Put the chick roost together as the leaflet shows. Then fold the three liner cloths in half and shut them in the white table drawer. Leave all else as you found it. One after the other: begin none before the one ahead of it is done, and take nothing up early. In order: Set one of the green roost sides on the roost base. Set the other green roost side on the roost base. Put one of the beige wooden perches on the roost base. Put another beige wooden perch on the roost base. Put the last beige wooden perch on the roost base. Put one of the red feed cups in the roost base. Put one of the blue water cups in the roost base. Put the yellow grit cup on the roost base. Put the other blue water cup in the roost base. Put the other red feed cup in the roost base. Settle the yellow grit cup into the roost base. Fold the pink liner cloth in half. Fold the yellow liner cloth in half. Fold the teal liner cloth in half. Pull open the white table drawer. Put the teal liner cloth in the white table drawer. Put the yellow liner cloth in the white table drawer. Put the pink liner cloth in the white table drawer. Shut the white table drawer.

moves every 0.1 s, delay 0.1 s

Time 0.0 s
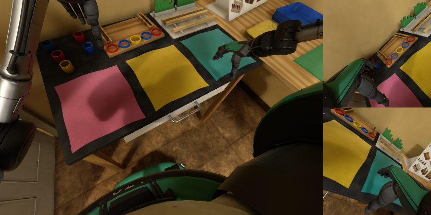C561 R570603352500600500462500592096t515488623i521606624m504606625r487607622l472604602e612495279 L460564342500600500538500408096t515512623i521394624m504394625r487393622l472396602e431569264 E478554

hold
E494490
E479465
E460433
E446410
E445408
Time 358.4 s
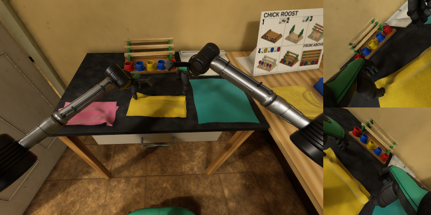C550 R525604365500600500481500598052t515513624i521580625m504580625r487581622l473583609e591569283 L475616368499599511491511401051t515486625i521419625m504420625r487419622l472417609e418577273 E497542

L500490500
L500486499
L502480497497500500500
L503476494493500499500
L504477494492500499500
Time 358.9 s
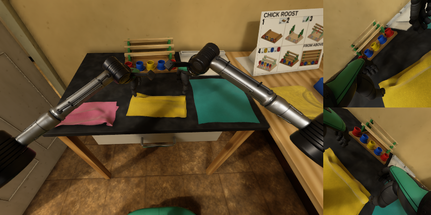C550 R525604365500600500481500598052t515513624i521580625m504580625r487581622l473583609e591569283 L475609368499600509491509401052t515487624i521419625m504420625r487419622l472417609e418575274 E497542

L503481495493500500500
L502490496495500500500
hold
hold
hold
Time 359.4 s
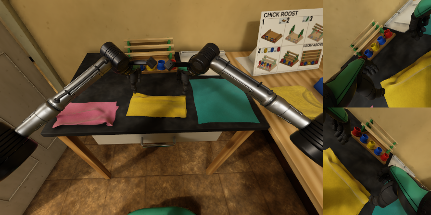C550 R525604365500600500481500598052t515513624i521580625m504580625r487581622l473583609e591569283 L476603365500600500492500400052t515487624i521419625m504420625r487419622l472417609e419572277 E497542

L500499500 B501496496
B504485483
B509470467
B512456452
B513448443
L504500501 B513446441
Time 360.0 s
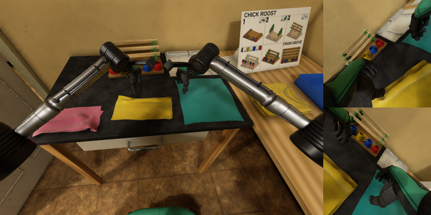C550 R526604365501600500481500598052t515513624i521580625m504580625r487581622l473583609e593569283 L476603365501600500492500400052t515487624i521419625m504420625r487419622l472417609e421572277 E497542

B513451446
B510462458
R496498498 B506477474
hold
hold
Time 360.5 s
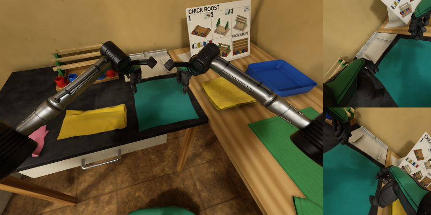C550 R525604365499600500481500598052t515513624i521580625m504580625r487581622l473583609e590569282 L475603365499600500491500400052t515487624i521419625m504420625r487419622l472417609e418572277 E497542

hold
hold
hold
hold
hold
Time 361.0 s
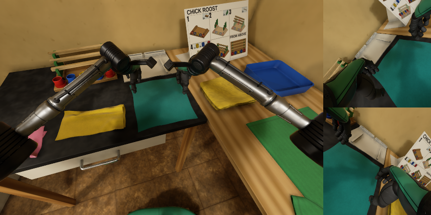C550 R525604365500600500481500598052t515513624i521580625m504580625r487581622l473583609e591569283 L476603365500600500492500400052t515487624i521419625m504420625r487419622l472417609e419572277 E497542

hold
R500504501500496500500t500499500i500502500m500502500r500502500l500502500 L500504493500496500500t500501500i500499500m500498500r500499500l500498500
R501509502501493500500 L503509486501491500500
R502512503501491500500l500501500 L504513482501489500500l500499500
R501512502501490500500 L503512482501489500500r500499500
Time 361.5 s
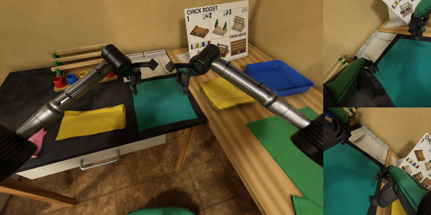C550 R525605366500600500476500597054t515512625i521581625m504582625r487582622l472585609e592569282 L476605363500600501497501400054t515487624i521419625m504418625r487418622l472416609e419574276 E497542

R501512502501490500500 L502512482500489500500
R501512502501491500500 L503512484500489500500
R501511502500495500500 L503512489
R500510501 L502511494
R499509500 L500510497
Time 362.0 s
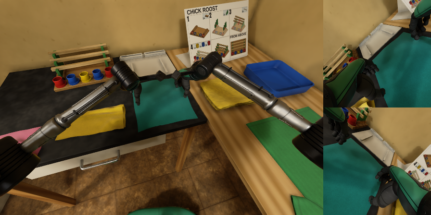C550 R526612367500600501462499592055t515512625i521582625m504582625r487582622l473584609e592570281 L478611355500600502515502401054t515488624i521418625m504418625r487418621l472416609e419579272 E497542

R499508499 L500509498
R500505499 L500505498
hold
L500500500
hold
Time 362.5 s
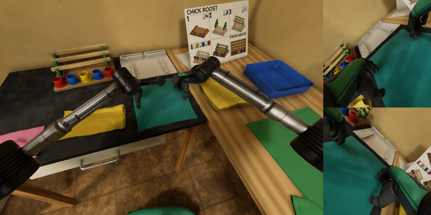C550 R526615367500600501462499592055t515512625i521582625m504582625r487582622l473584609e592572281 L478615354500600502515502401054t515488624i521418625m504418625r487418621l472416609e419580270 E497542

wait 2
L501499500
R501499501
hold
L500499500
hold
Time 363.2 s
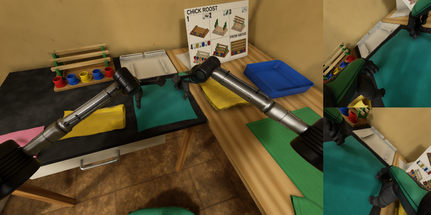C550 R526615367500600501462499592055t515512625i521582625m504582625r487582622l473584609e592571281 L478615354500600502515501401054t515488624i521418625m504418625r487418621l472416609e420580271 E497542

hold
R501503499 L500502500500499500500
R502508499 L501507500
R503510499500499501500 L501509499
R502507499 L500507499
R501505499500500500500 L500504500
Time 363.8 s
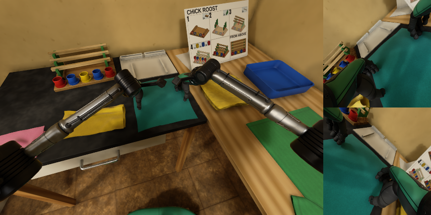C550 R526617367499600501461499592055t515512624i521582625m504582625r487582622l473584609e592572280 L478617354500600501516501401054t515488624i521418625m504418625r487418621l472416609e420581270 E497542

L500504500
R500504500 L500505500t500501500
Rt500499500
Rt500498500 L500504500t501501500
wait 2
Rt500505500i500494500m500495500r500494500l500495500 Lt501495500i500506500m500505500r500506500l500506500
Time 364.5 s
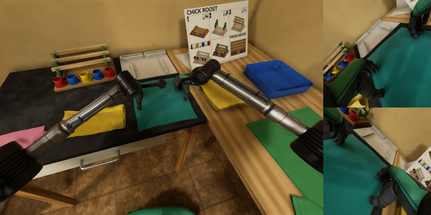C550 R526617367499600501461499592055t515512624i521582625m504582625r487582622l473584609e592572281 L478617354500600501516501401055t514488624i521418625m504418625r487418621l472416609e420581271 E497542

Rt500511500i500489500m500489500r500489500l500489500 Lt501489500i500511500m500511500r500511500l500512500
Rt500512500i500488500m500488500r500488500l500488500 Lt501488500i500512500m500512500r500512500l500512500
Rt501500500i500495500m500495500r500495500l500496500 Lt501500500i500505500m500506500r500505500l500505500
Rt500499500i500497500m500495500r500496500l500497500 Li500503500m500505500r500504500l500503500
Rt501512498i500496499m500498499r500495500l500495500 Lt502489499i500505499m500502500r500505500l500504500
